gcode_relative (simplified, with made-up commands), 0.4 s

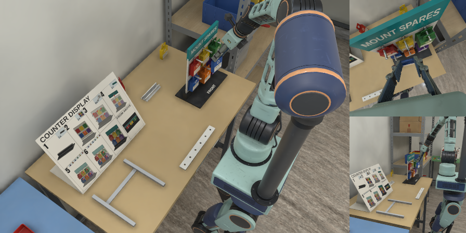R 352 -346 1083, 43 -7 -90, -17 -99 0, 39. Base. Camera -75 672 2018, 34 -52 -79, -84 -55 0

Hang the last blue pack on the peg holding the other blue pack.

G91 G1 X-3.4 Y43.6 Z-81.8 A-0.6 B-2.5 C6.2 S31.5
